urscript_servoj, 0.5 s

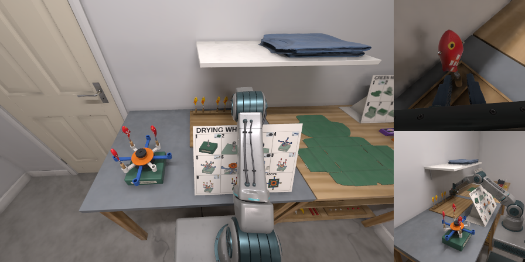R joints 6 52 -10 72 -52 23 77, 801 -236 48, 54 -52 -66, -68 -73 1, 24. Torso joints 460. Base. Camera 6 146 616, 72 -4 -69, -5 -100 0
servoj([0.0968, 0.8996, -0.1689, 1.2653, -0.9043, 0.3994, 1.3410])
rq_move(198)
set_torso([0.460])
set_base([0.000, 0.000, 0.0000])

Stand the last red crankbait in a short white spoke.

servoj([0.0976, 0.9034, -0.1679, 1.2609, -0.9033, 0.4000, 1.3399])
rq_move(242)
set_base([0.000, 0.000, -0.0003])
